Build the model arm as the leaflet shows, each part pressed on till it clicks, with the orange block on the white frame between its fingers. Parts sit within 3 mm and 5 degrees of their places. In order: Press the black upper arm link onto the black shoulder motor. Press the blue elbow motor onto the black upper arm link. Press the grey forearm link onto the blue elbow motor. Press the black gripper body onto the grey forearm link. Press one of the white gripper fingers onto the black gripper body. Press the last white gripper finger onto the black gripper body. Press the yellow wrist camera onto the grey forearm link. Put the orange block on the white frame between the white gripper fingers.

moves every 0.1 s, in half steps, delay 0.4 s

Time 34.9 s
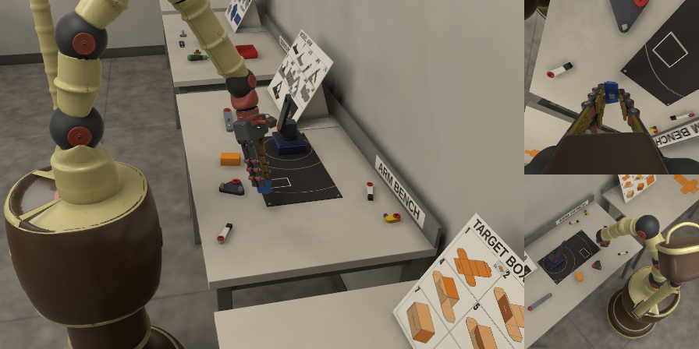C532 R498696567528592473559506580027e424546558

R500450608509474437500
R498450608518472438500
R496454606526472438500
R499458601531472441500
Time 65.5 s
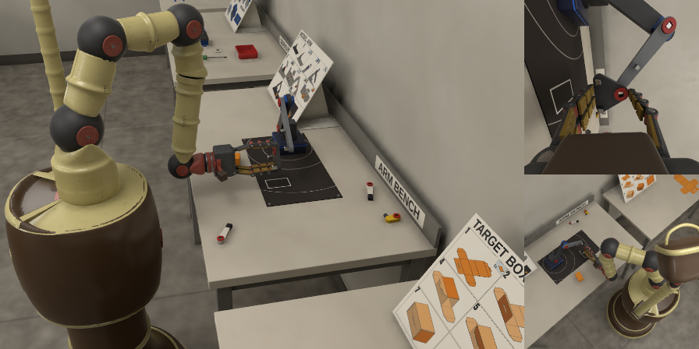C532 R504700595598500520500400500069e444596588

R510494499
R516492500
R517492501
R516494500
R513496500
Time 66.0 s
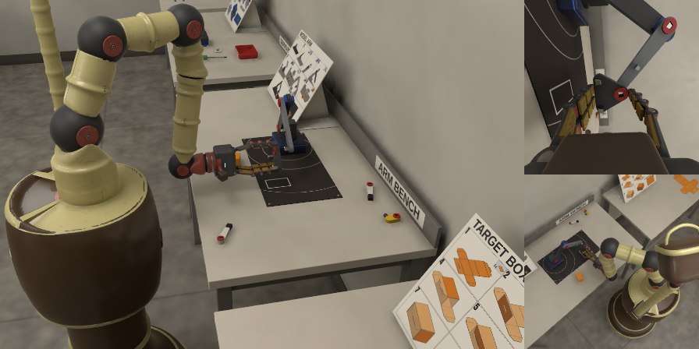C532 R506700596598500520500400500069e445596587

R508498501
R506498500
R502496499
hold
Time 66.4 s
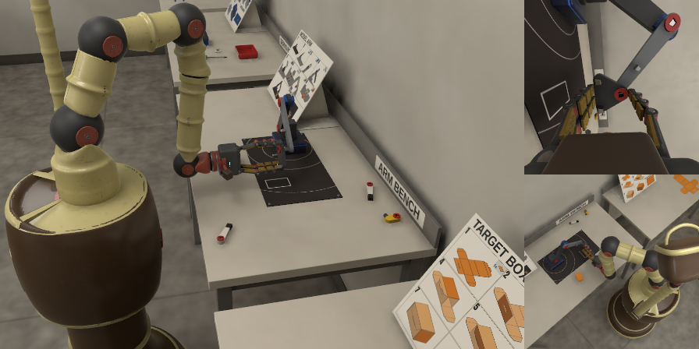C532 R509700596598500520500400500069e446595586

hold
hold
R507496499
R515496503
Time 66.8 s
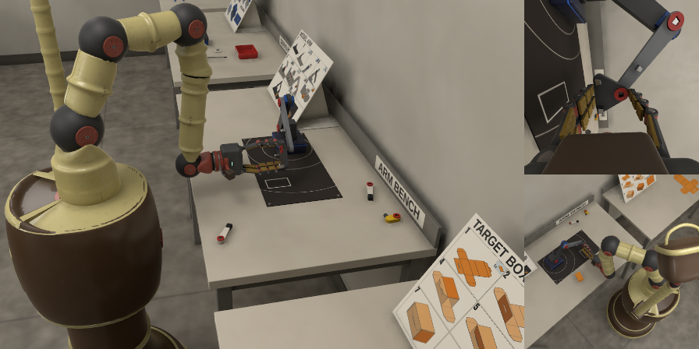C532 R510700596598500521500400500069e447595585

R520496501
R517496501
Re494504490
hold
hold
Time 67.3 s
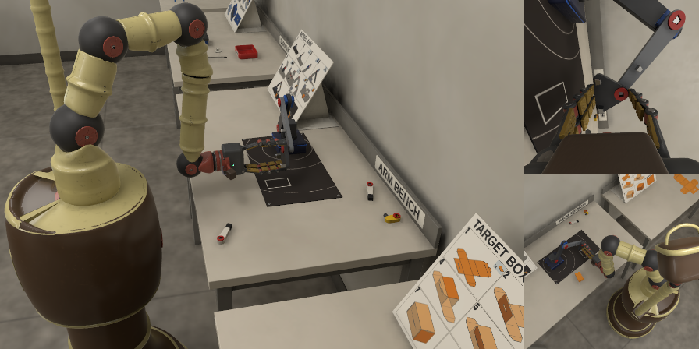C532 R512700597598500520500400500069e448595585

hold
R499496498
R495496497
R495496497
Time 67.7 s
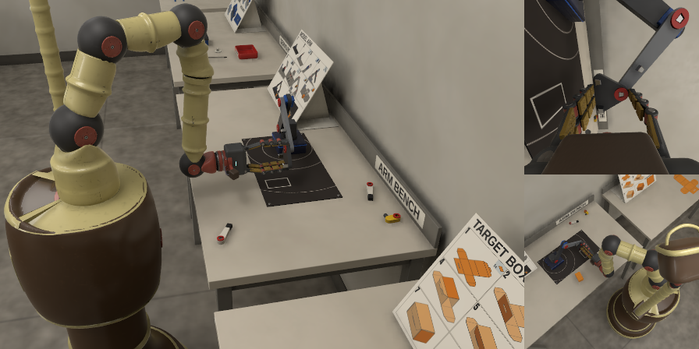C532 R513700597598500521500400500069e447595584

R495496497
R495496497
hold
hold
R497496497502500499514
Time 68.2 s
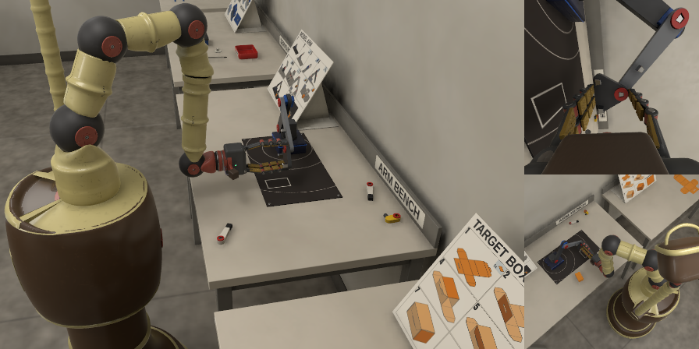C532 R513700597598500520500400500069e447595584

R497496497502500499513
hold
hold
hold
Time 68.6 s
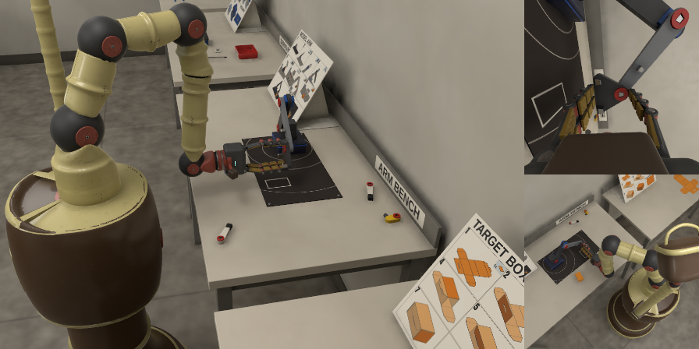C532 R513700597598500520500400500069e447595584

hold
R499498498
hold
hold
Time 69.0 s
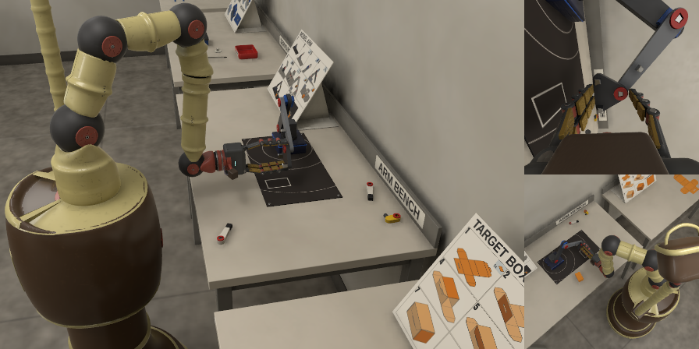C532 R512700597598500520500400500079e447595584

hold
R492496497
R482496494500500503500
R464494486497506508500
R449492475493512516495
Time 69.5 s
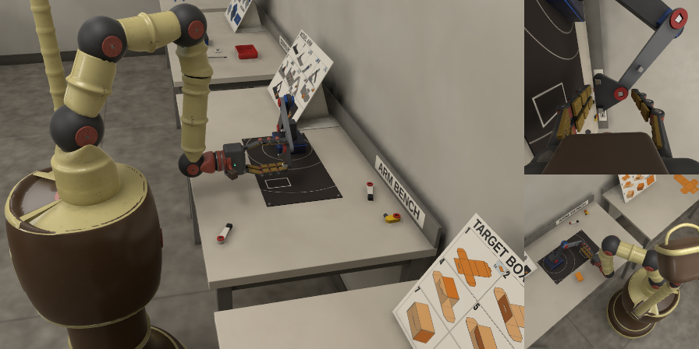C532 R512700597598500520500400500082e447595584

R432486461494522526500
R422484446494530536484
R418480426499534545500
R422480412505536549472
